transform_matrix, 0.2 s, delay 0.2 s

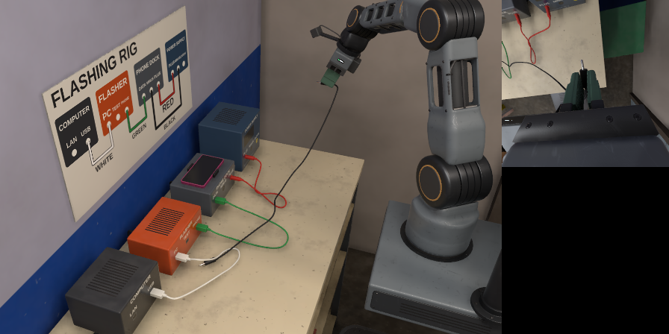R 408 -351 278, 40 1 -92, 1 -100 -1, 10. Base. Camera 161 939 871, 29 -77 -57, -94 -35 0
matrix: 0.916 0.007 0.402 0.408 0.004 -1.000 0.008 -0.351 0.402 -0.006 -0.916 0.278; gripper: 0.010
base: 0.000 0.000 0.000

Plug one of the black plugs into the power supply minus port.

matrix: 0.917 0.007 0.400 0.372 0.004 -1.000 0.009 -0.375 0.400 -0.007 -0.916 0.317; gripper: 0.000
